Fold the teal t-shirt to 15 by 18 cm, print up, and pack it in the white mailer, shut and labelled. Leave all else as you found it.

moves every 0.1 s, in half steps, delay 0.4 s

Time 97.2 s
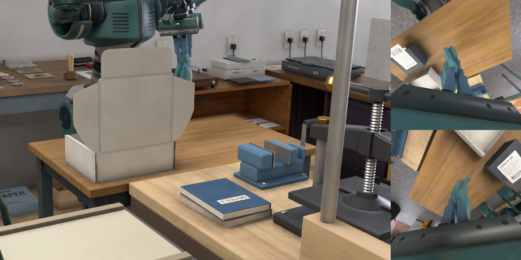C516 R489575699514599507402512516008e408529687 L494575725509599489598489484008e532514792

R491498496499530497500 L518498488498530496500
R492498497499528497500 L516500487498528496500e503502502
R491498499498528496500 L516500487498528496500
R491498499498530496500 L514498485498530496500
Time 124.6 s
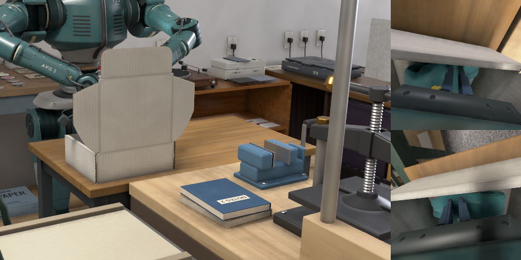C516 R441638638520597488446521582014e362554654 L464636651503597476553478418013e493558728

R501466498 L503466499
R501464503 L500464500e506474499
R498464503e496476499 L499464502e504472498
R498464503 L498464503500500500503
R496466507503500502500 L496466507503500502500
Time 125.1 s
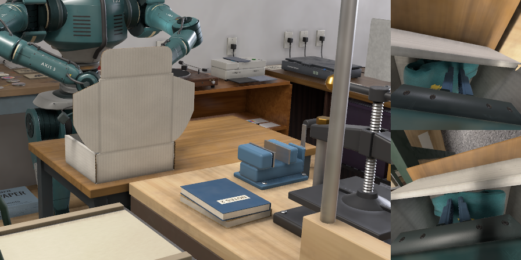C516 R440634638520597487446522582013e360552653 L465633650503597476554478418013e494556728

R492468512505500503503 L491466513505500503500
R489464517507500504500 L487466520507500504500
R486464525507500504500 L483466527507500504503
R483466530507500504500 L478468534507500504500
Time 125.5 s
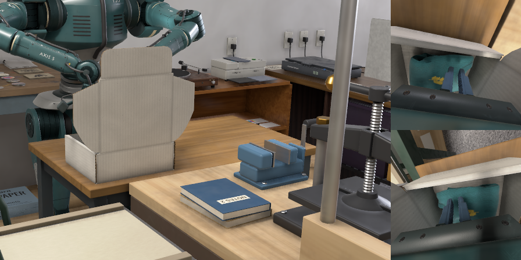C516 R440627639520597488446521582013e359548653 L464625651503597476554478418016e495551729

R478466534507500504504 L474468540507500504500
R478466538508500505500 L472468544508500505500e516472513
R478468538507500504500 L470468543507500504500
R485480526 L481480529505500503500
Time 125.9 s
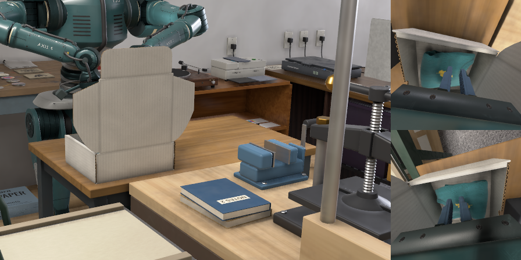C516 R438619643517598492446516582016e356545654 L461618656500598481554484417019e498546730

R495492508502500501500
hold
hold
R494484494500500500503 L496526502500500500496
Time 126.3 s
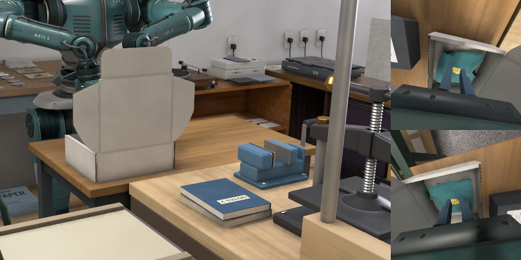C516 R433612651514599497446511583020e352542654 L455611665498599485554489417019e501541732

R489466488500500500506 L494550506500500500491
R488458482e485478505 L494558506
R486458481500500500504 L495552504
R484462477 L497546505
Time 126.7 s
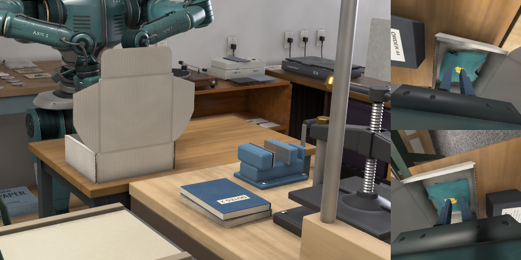C516 R433612651514599497446510583020e351542655 L455611666497599486554490417018e501543732

R482466476 L498542503
R481468474503500499500 L498538503
R476470470506500499503 L498534503500500500491e493512496
R472470463506500499500 L498532503
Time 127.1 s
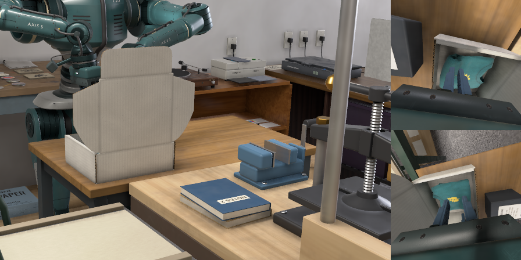C516 R430603647514599497446510583030e348538656 L454623667497599486554490417009e500549732

R467468459506500499500 L497528501
R466468457507498500500 L499522502
R466470454507498500503 L499514502
R469474452506500499500e487492506 L498508503
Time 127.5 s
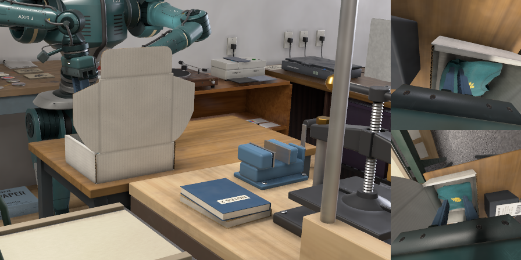C516 R425596641515599500446508584033e343537657 L454631667497599486555490417004e499552731

R469476452507500497500e493492503 L497504505
R474478452507500497500 L497502505
R482482455506500499504 L498500503500500500510
R493490460506500499500 L499488502500500500506
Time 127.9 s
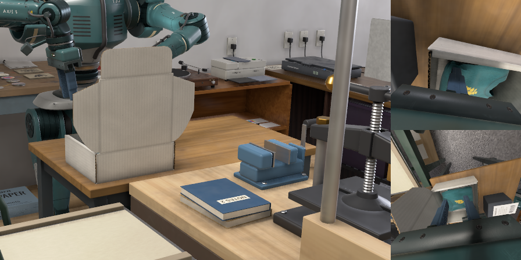C516 R418589632515599505445505583036e340536658 L453635668497599486555490417000e498554731

R502494463506500499500 L502472501500500500507
R510496466 L501458498
R515498467 L503448495500500500511
R517500466 L509442494
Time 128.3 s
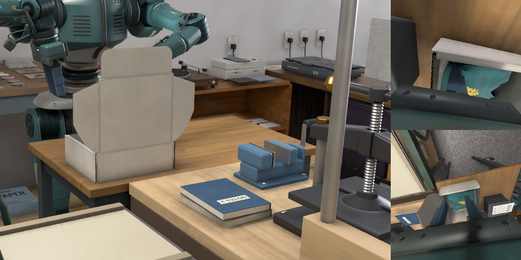C516 R412585622517598509445502584040e341536658 L453635669497599486555490417004e499554731

R520500463 L513440494500500500520
R521500461 L522436493e512460510
R523502460e554496494 L527432491500500500519
R524500459 L534426491
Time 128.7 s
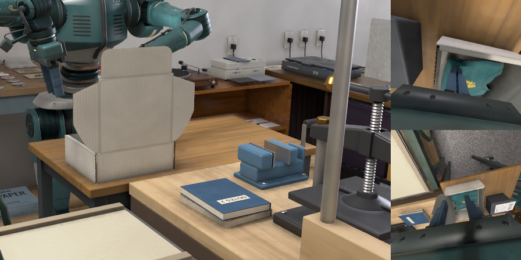C516 R415584615517598512445500584040e349536656 L453626668497599486555490417002e501548732

R523498460 L537428491
R515502477 L523454494
L508484498
R499500497
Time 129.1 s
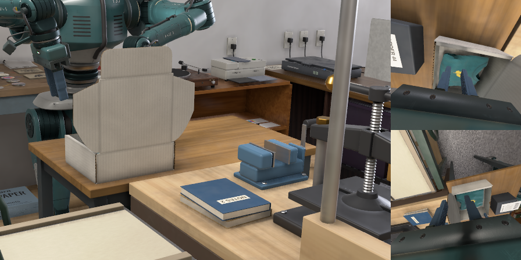C516 R419584606517598512445500584040e360536654 L458612667497599486554490417030e503540734

hold
hold
L536480511501500503503
L573458524502500508505
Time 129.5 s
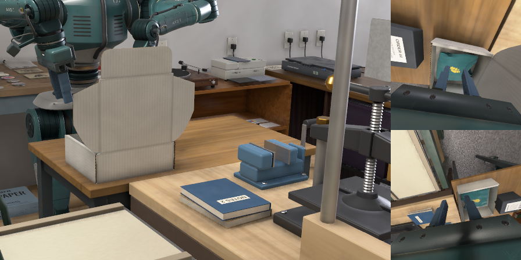C516 R421585602517598512445500584040e366536654 L462603666497599486554490417030e505538736

L589448525501500510500
L583454518502500508503e540486545
L574460510503500509500e528486535
L569464504503500509500
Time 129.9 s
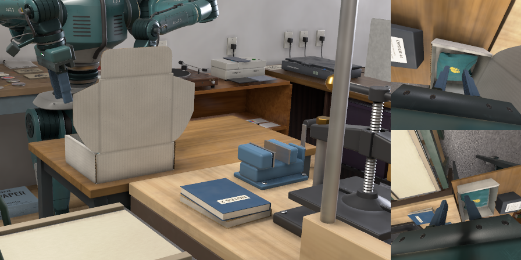C516 R421585601517598511445500584040e366536654 L467601667496599486555491417035e510537740

L562470497501500510500
L551478491502500508500
L543486482501500506500
L538488475502500501503
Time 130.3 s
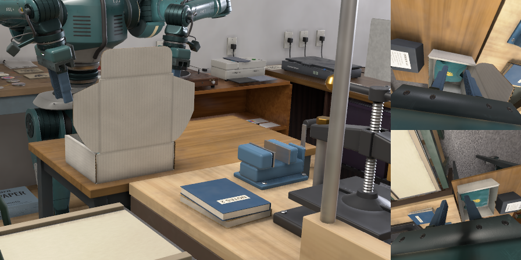C516 R421584602517598511445500584040e366536654 L484591670488599488555496416038e517535748

L541490467
L539492461
L538496456
L532498454
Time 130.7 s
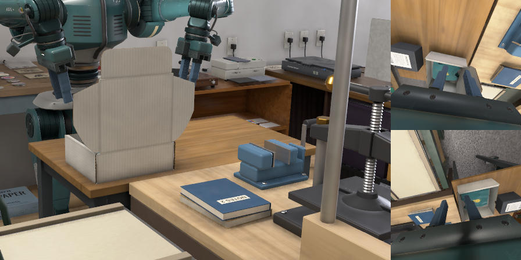C516 R421584602517598511445500584040e366536654 L495586667482598489555500416038e517536747

L520498470
hold
L501500498
hold
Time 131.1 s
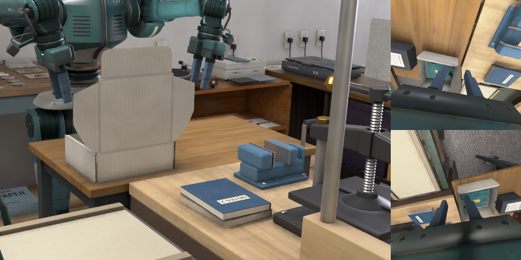C516 R421584602517598511445500584040e366536654 L503585659482598489555501416041e508537738

R502500501500500500496 L498502499500500500495
R506504506 L491502496
R512506510500500500495 L482504491500500500495
R519508515500500500495 L475506486
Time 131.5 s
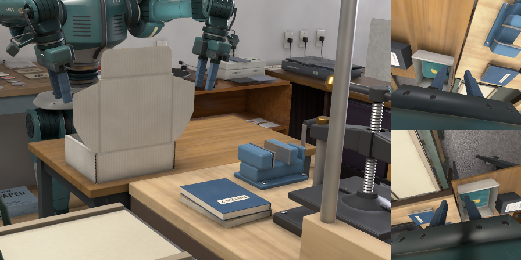C516 R421584602517598511445500584040e366536654 L504584656482598489555500416041e506538737

R522510517 L472508484500500500495
R524510518500500500495 L470508483
R524508518 L470508483500500500495
R521508516500500500495 L472506484
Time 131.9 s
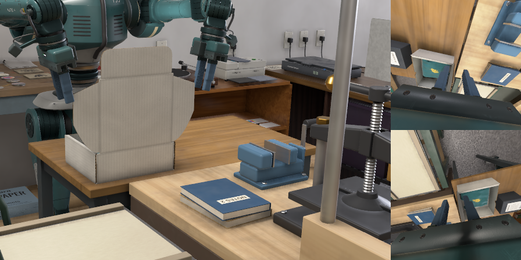C516 R423585603517598511445500584032e366537654 L501585655482598489555500416031e504538735

R516506513 L480504487
R510504507 L488502492
hold
hold
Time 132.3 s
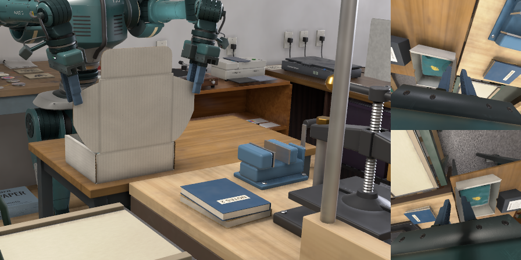C516 R428587607517598511445500584022e366537654 L495587651482598489555500416021e500539732

R500500500501500498495 L500500500500500500495
hold
R498500499500500500497 L500500500500500500497
Le501494503
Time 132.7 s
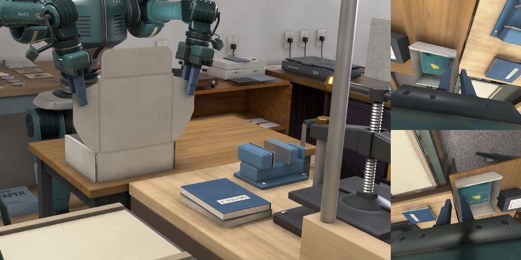C516 R430588608517598511445500584021e367538654 L493587650482598489555500416021e499540731

R500500500500500500496 L500500500500500500496
hold
R500500500500500500497 L500500500500500500497
hold
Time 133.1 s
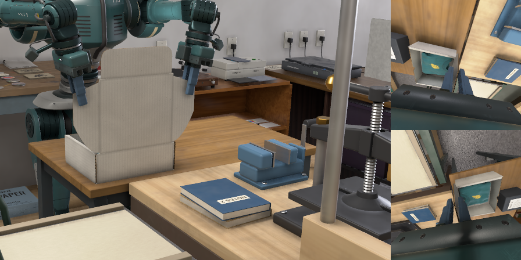C516 R430588608517598511445500584013e367538654 L493587650482598489555500416013e499539731

R500500500500500500497 L500500500500500500497
hold
hold
R500500500500500500505 L500500500500500500505
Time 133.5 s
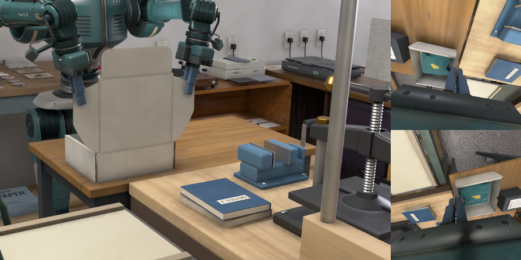C516 R430588608518598511445500584003e367538654 L493587650482598489555500416003e499539731

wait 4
R498500503500508500500 L498500503500492500500
R497500505500516500500 L497500505500484500500
R496500507502520501500 L496500507500480500500
R495500508502522501500e483490501 L493500507500478500500
R495500511500524500500 L493500507500476500500
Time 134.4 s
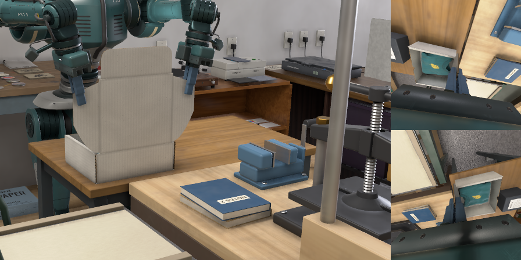C516 R430588608518598511446500584003e366538654 L493587650483598489555500417002e499539732

R495500511500528500500 L492500509500474500500
R495500511502530501500 L490500508500470500500e515484514
R497500512502530501500 L490500508500468500500
R497500512502532501500 L488500507500468500500
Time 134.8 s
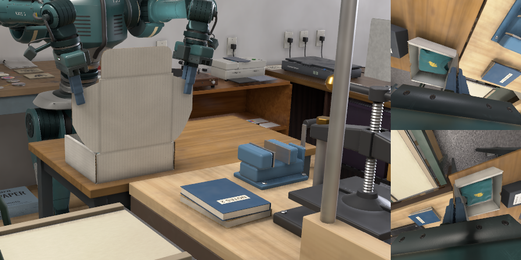C516 R429588610519598508459500591003e361536654 L492587652485598486567500426002e503538735

R497500515502534501500 L488498507500468500500
R499500516502536501500 L487498506500466500500
R499500516502536501500 L485498505498464499500
R500500514501536503500 L483498504497462501500
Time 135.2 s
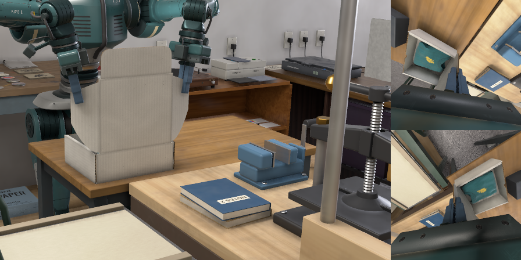C516 R428588612521598504479500598003e356536655 L490587653488598483582500442002e507535738

R502500516501538503500e490486505 L483498504499462502500
R504502517502538501500 L484498502500464500500
R504500517502538501500 L483498501498464499500e492482497
R504500517502536501500 L483498501498462499500e491482496
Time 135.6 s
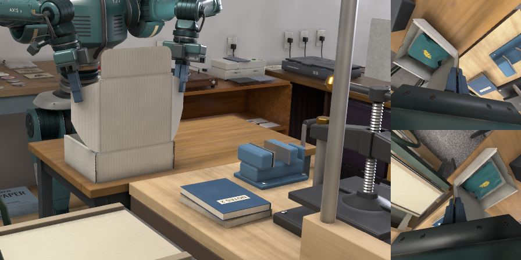C516 R428588615521598498506500600003e352535655 L487587655493598481594500465002e508533739

R505500515502536501500 L484500499497462501500e491484496
R507500514502536501500 L485500497497464501500
R507500514502536501500 L483498496500464500500
R507502514502536501500 L484498495500466500500
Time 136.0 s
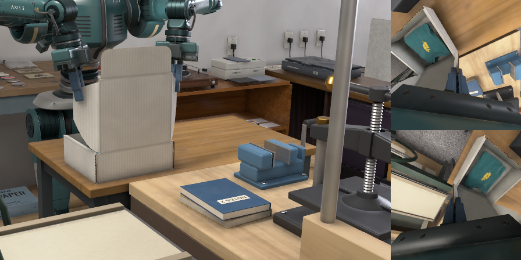C516 R429588618520598493533500594003e351532656 L484587656499598480600500492002e507530739

R508500513502534501500 L484498495498468499500
R510500511502532501500 L486500496498468499500
R510500511502530501500 L487500494498468499500
R511500509502528501500 L488500492500472500500
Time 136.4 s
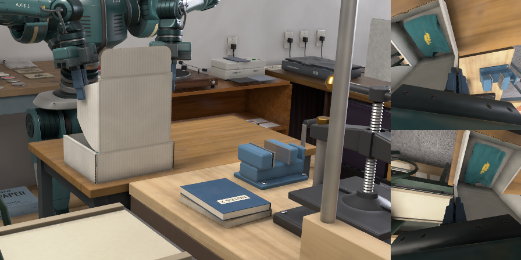C516 R430588621518598488557500582003e351531656 L481587655504598480598500520002e503528737

R511500509502528501500e518488502 L490498493500474500500e480492490
R509500508502524501500e518488502 L490500493498476499500e482490491
R509502508502522501500 L490500493498476499500
R508502505502520501500 L493498493498480499500
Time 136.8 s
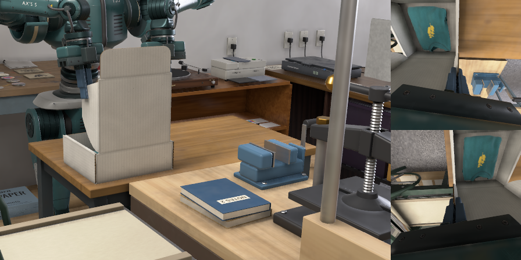C516 R432588623514598484575500566003e354530656 L478587655509598482590500543002e500527735

R508502505502518501500 L494498494498484499500
L496500495498490499500
hold
hold
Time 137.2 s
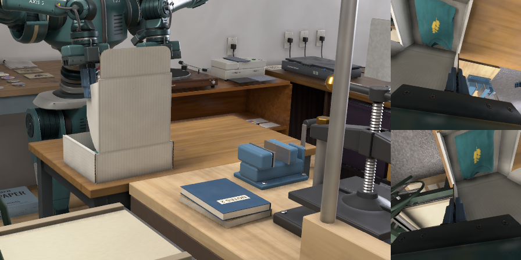C516 R434588625511598482586500551003e357528656 L476587654512598484581500559002e496526733

R497504505497500498500 L495502504495502497500
R493506510492500495500 L492504509490502493500
R490508515488498492500 L487506513487502491500
R489510517487498491500 L486506515485502490500
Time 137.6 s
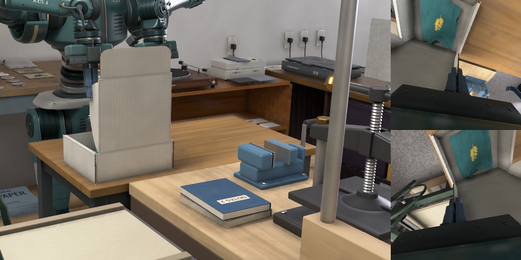C516 R435588625510598481589500545003e358528656 L476587653513598484577500564002e495526732

R488512518485500490500 L485508516483502489500
R487514520483500489500 L484510518483502489500e506474516
R487516520483498489500 L484512518482502488500e500472514
R487518520482498488500 L482514520479502489500
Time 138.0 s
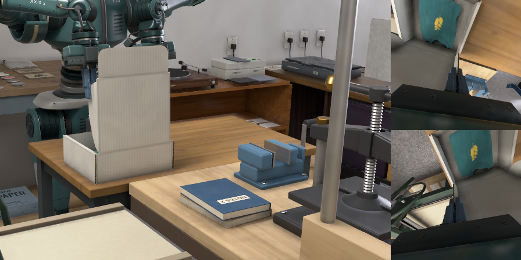C516 R433589627514595474589499545003e352528657 L474589655518596477577501564002e498523735

R487520520482500488500e470508506 L482514520479502489500
R488520518482500488500 L484516518482502488500
R489522517482498488500 L483516515482502488500
R489522517480498490500 L483518515480502490500
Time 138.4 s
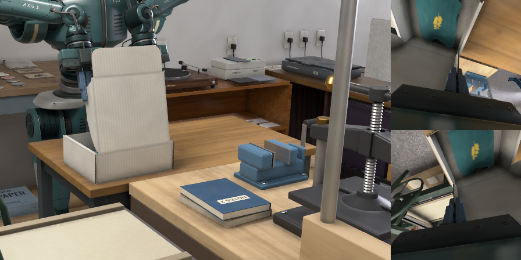C516 R431592631522590461589497546003e344531658 L472591659527590465577502564002e498518738

R489522514484500492500 L486516515482502491500
R491520513485500493500 L487516513485504490500e484496492
R493518510487500494500 L489514510487504491500e484494492
R495516508489500495500 L488512507489502495500
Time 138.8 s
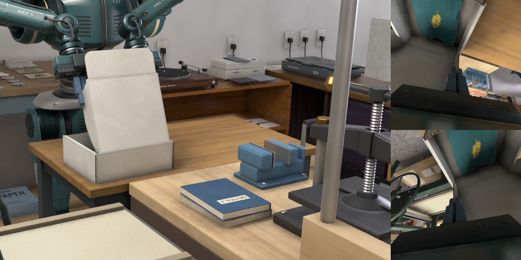C516 R428595635531580449588495546003e338534659 L470595663535581452577504564002e496516737

hold
L494502501
L496500499499504502500
hold
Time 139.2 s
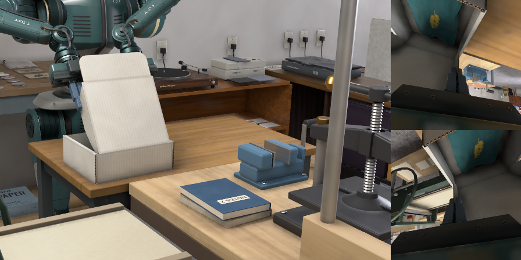C516 R426599638536572441588494547003e335537660 L468598666541572444578505563002e493515735

hold
R499508502496498499500 L493504503496504499500
R498512503492498497500 L491510506492504497500
R494516506488498497500 L490514508490504493500
R494518506488498497500 L490516508488504492500
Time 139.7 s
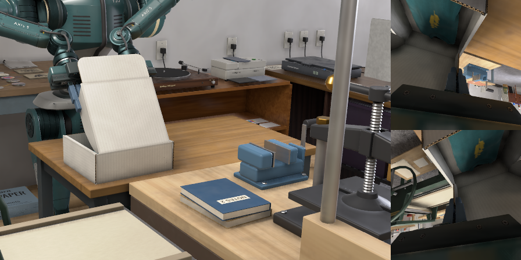C516 R426599639537570439588493547003e335538660 L468599666542571443578505563002e492516735

R494522506486498496500 L489518510488504492500
R494522506485500493500 L489520510487504491500e495528485
R494524506485500493500 L489520510487504491500e498534484
R494522506484500495500 L490520508487506491500e500538486
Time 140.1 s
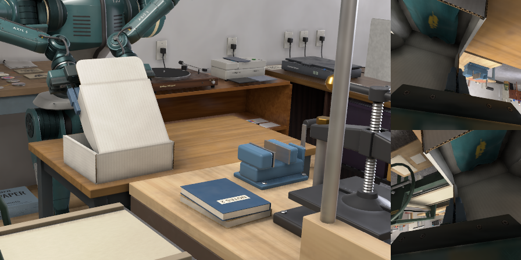C516 R425602640541564435587493548003e334541660 L467601668545564438578505562002e490518733

R495522504484498495500e503532499 L490520508487506491500e497538486
R495522504486500496500e502534501 L491520506488504492500e494538487
R496518502488500497500e503528499 L491518506490504493500e498536489
R499514502489500498500 L492514505492504495500e504532493
